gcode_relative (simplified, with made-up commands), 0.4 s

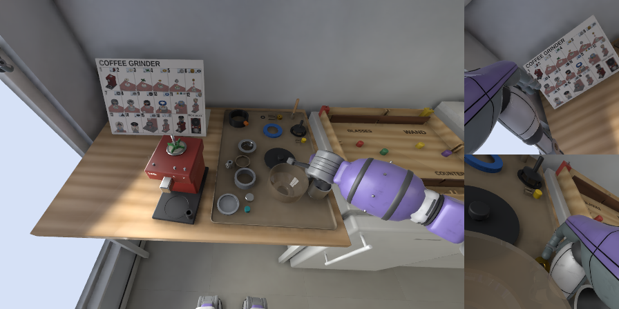R 443 -267 8, 0 0 -100, 86 -51 0, 11, tips 17 27 106, 18 64 108, 6 43 71, -10 41 63. L 359 449 410, 9 0 -100, -100 0 -9, 96, tips 15 12 123, 21 -106 124, 4 -106 125, -13 -107 122. Base. Head 1 51. Camera 76 2 580, 63 1 -78, 2 -100 0

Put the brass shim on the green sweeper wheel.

T1 G91 G1 X0.1 Y-0.7 Z50.9 A0.0 B0.0 C1.0 S0.0
T1 M100 (middle) 0.0 0.1 -2.9
T1 M100 (ring) 0.0 0.1 -3.8
